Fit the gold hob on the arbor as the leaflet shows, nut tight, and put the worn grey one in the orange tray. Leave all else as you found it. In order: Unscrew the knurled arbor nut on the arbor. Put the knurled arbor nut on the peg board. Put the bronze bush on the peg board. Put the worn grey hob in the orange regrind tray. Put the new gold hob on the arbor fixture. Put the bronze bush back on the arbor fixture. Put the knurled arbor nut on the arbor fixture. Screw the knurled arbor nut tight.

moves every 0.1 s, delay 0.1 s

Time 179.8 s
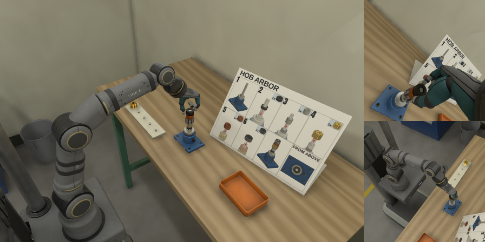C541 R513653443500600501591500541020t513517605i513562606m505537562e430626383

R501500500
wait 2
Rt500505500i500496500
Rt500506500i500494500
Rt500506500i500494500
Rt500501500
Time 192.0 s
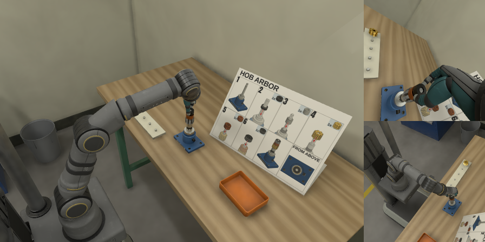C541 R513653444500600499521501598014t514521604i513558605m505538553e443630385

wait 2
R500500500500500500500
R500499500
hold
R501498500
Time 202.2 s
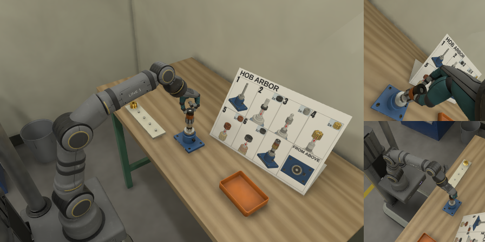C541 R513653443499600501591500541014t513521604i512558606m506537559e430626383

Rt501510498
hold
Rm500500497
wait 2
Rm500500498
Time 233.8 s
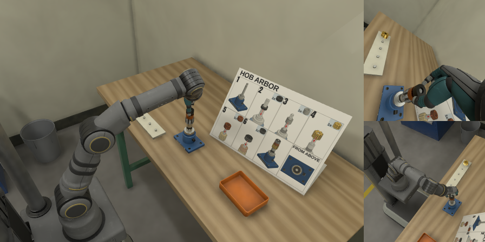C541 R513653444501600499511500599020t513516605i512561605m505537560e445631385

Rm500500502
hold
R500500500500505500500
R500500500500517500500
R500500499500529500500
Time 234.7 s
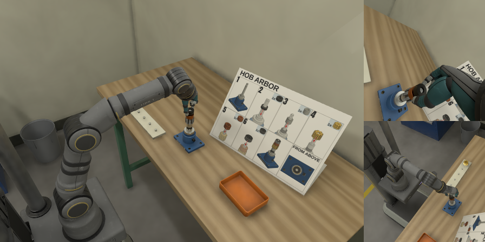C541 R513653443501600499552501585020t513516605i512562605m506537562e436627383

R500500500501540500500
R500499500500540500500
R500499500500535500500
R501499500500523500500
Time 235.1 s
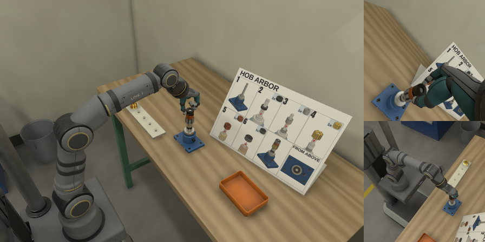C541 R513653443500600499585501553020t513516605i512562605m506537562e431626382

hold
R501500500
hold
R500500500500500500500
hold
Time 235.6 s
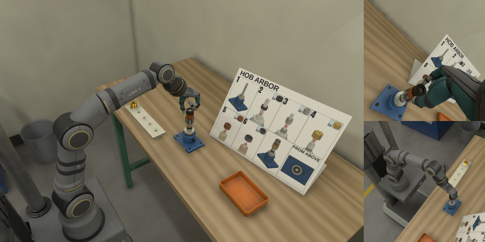C541 R513653443500600499591500540020t513516605i512562605m506537562e430626383

hold
Rt499504499i500498500
Rt499507499i500495500
Rt500506500i500495500
Rt500502500i500494500
Rt501502499i501496499
Rt501507498i501492498m500500498
Rt501510498i502490497m500500497
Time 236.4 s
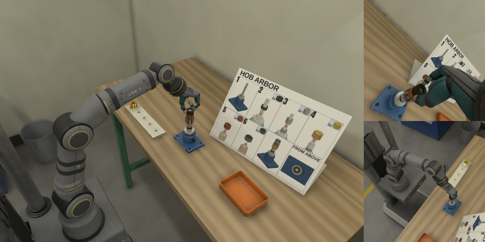C541 R513653443500600499591500540015t513520604i513558605m506537562e430626383

hold
Rm500500497
Rm500500497
hold
Rm500500497
hold
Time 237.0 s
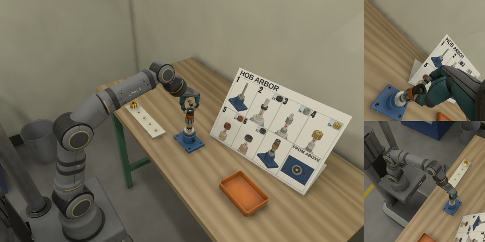C541 R513653443500600499591500540014t513521604i513558605m506537557e430626383

hold
Rm500500498
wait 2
R501500500500495500500m500501498
R500500500500484500500
R500500500500471500500
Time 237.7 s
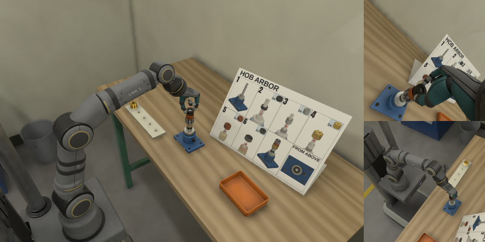C541 R513653443500600499591500541014t513521604i513558605m506537554e430626383

R500500500500463500500
R501499500500461500500
R501499500500460500500
R501500500500460499500
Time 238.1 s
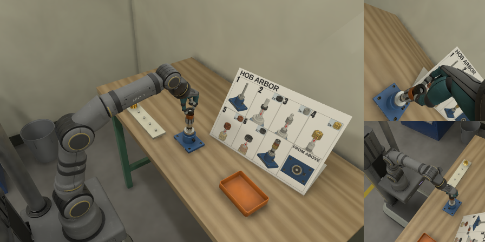C541 R513653443500600499570501571014t513521604i513558605m506538552e432626382

R501500500500460499500
R501500499500460500500
R501500499500465500500
R501500499500476500500
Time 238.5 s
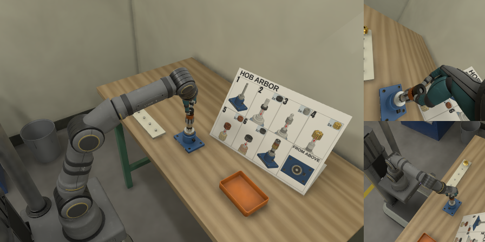C541 R513653444501600499531501595014t513520605i513557605m506538552e440629384

hold
R500500500
hold
hold
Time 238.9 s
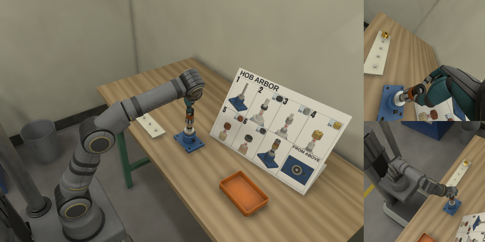C541 R513653444502600499510501599014t513520605i513558605m506538552e445631385

hold
hold
R501499500
hold
R501498500
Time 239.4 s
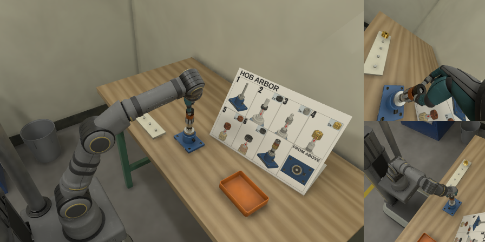C541 R513653444502600499511501599014t513520605i513558605m506538552e445631385

hold
R500498499
hold
hold
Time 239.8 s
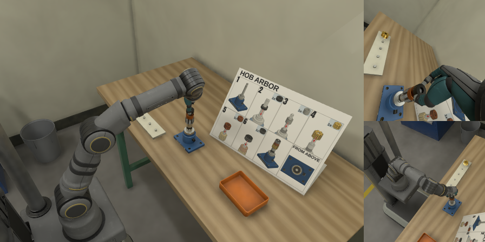C541 R513652444502600499511501599014t513520605i513557605m506538552e445631386

R500498500
hold
R500498500
R501498499
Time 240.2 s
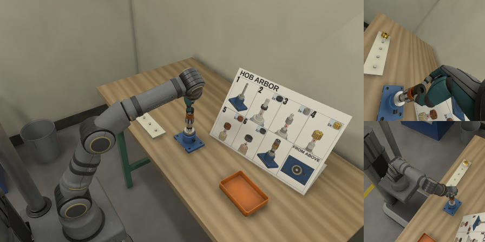C541 R513652444502600499511501599014t513520605i513558605m506538552e445631386

hold
hold
hold
hold
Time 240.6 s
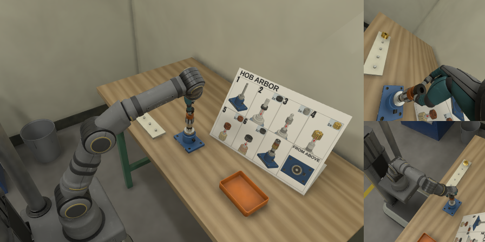C541 R513651443502600499511501599014t513520605i513558605m506538552e446631386

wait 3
R500500500
R500501500
R500502500
R500502500
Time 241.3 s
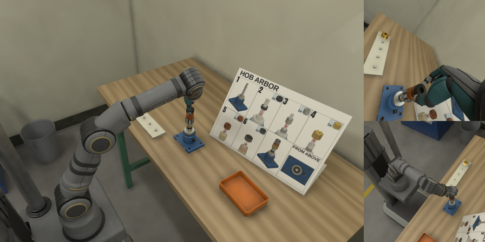C541 R513652443502600499511501599014t513520605i513558605m506538552e446631386

R500502499
R500502499
hold
R501501500
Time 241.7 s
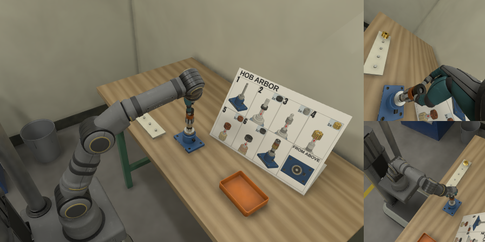C541 R513653443502600499511501599014t513521605i513558605m506538552e445631385

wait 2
Rt500506499i500494499
Rt500501500i500499500
Rt500499500i500501500
Rt500498500i500501500
Rt500498500i500502500
Rt500498500i500502500
hold
Rt500498500m500499504
Rm500498506
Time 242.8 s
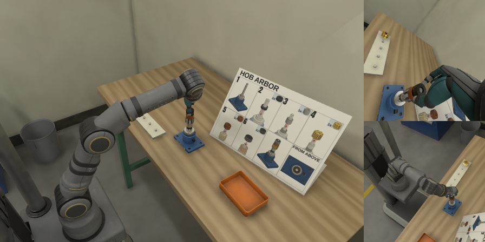C541 R513653443502600499511501599019t513517605i513561605m506538552e445631385

Rm500498506
Rm500500505
Rm500501504
hold
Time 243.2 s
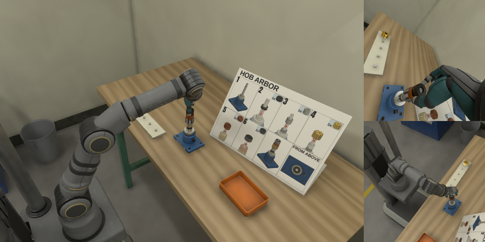C541 R513653443502600499511501599020t513516605i513561605m506536560e445631385

Rm500500502
hold
R500500500500505500500
R500500500500517500500
R500499500500529500500
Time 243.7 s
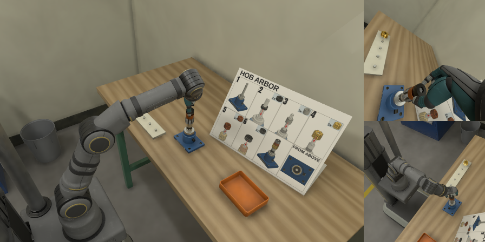C541 R513653443502600499513501599020t513516605i513561605m506536562e445631385

R500499500500537500500
R500499500501539500500
R500500500501539500500
R500499500501539500500
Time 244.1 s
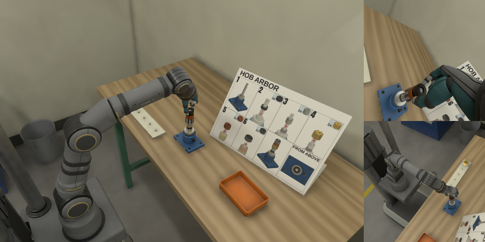C541 R513653443501600499552501585020t513516605i513561605m506536562e436627383

R501499500500540500500
R501499500500540500500
R502500500500535500500
R501500500501523500500
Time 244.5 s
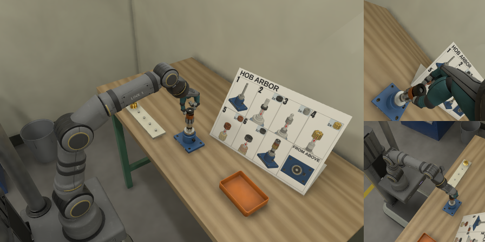C541 R513653443500600499585501553020t513516605i513561605m506536562e431626382

hold
R501499500500503500500
hold
hold
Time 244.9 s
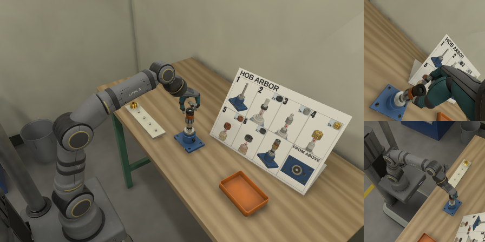C541 R514653443500600500591500541020t513516605i513561605m506536562e430626383

hold
R500500500
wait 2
Rt500506500i500496500
Ri500495500
Rt500506500
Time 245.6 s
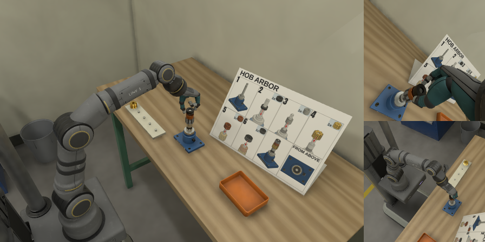C541 R513653443500600499591500541017t513519605i513560605m506536562e430626383

Rt500502500i500499500
Rt500506499i500495499
Rt501510498i501491498m500500497
Rt501511497i501490497
Rt501512497i501489497
R501500500m500500497
Ri501490498
Rm500500497
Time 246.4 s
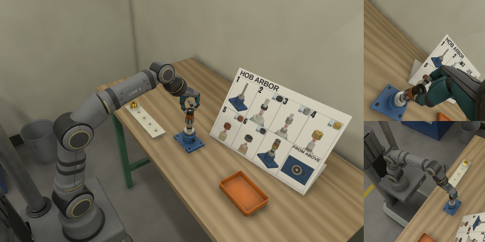C541 R513653443500600499591500541013t513521605i513557605m506536559e430626383

hold
Rm500500497
hold
hold
R501500500500496500500m500501498
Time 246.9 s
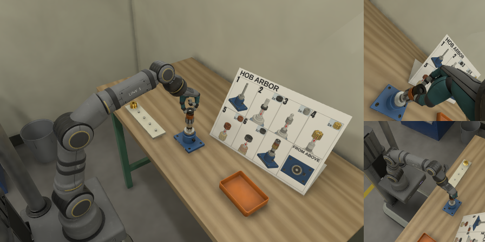C541 R513653443500600499591500541013t513521605i513557605m506536554e430626383

R501500500500484500500
R501500499500471500500
R501500499500463500500
R501500499500460500500
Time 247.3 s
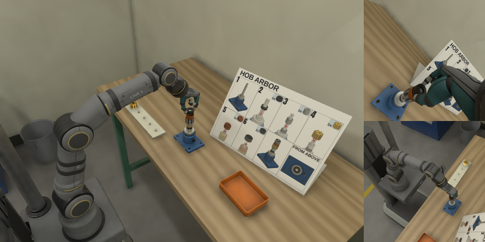C541 R513653443500600499581501558014t514521605i512558605m506537553e431626383

R500500500500460500500t497510497
R500500500500460500500
R502499499500460499500t494510497i502489497
R502499499500460499500
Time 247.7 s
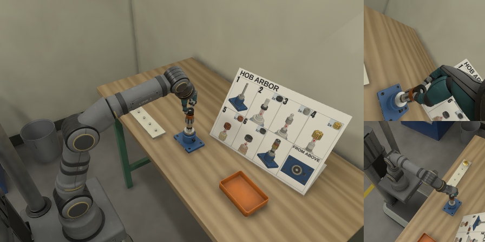C541 R513653444500600499547501588012t518522604i512557605m506537553e435627383

R502500499500464499500t492509498
R503500498500476500500
hold
R504500498
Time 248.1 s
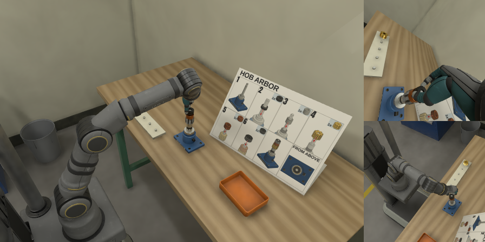C541 R512653444502600500512500599010t520523604i513555605m506537553e444630385

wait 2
R502500499500500500500t493505499i501495499
Rt499501500i500499500
Rt500499500i500501500
Rt500498500i500502500
Rt499497500i500502500
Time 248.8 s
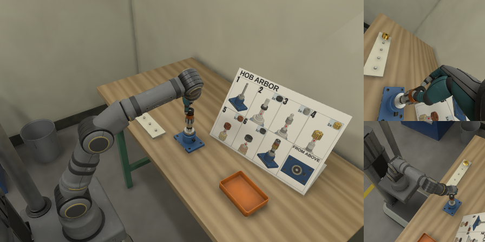C541 R512653444501600500510500600011t522523604i513556605m506537553e445631385

Rt498497500i500502500
Rt498496500i500503500
R500500500
Rt498498500m500500501
